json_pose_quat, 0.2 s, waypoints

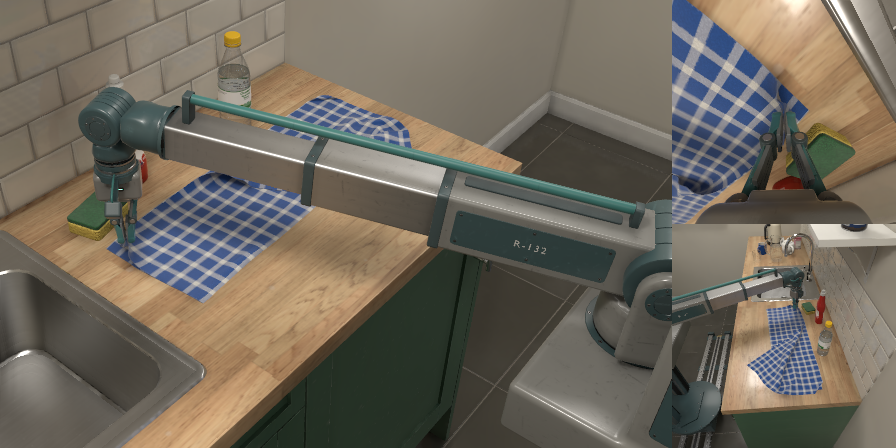R 824 302 200, 1 0 -100, 68 73 0, 3. Base. Camera -102 983 1124, 46 -63 -63, -79 -61 4
{"arm": {"position": [0.824, 0.302, 0.200], "rotation": [0.003, 0.364, 0.931, 0.001], "gripper": 0.003}, "base": [0.000, 0.000, 0.000]}

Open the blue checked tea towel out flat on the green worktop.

{"arm": {"position": [0.811, 0.273, 0.247], "rotation": [0.003, 0.437, 0.899, 0.000], "gripper": 0.005}}
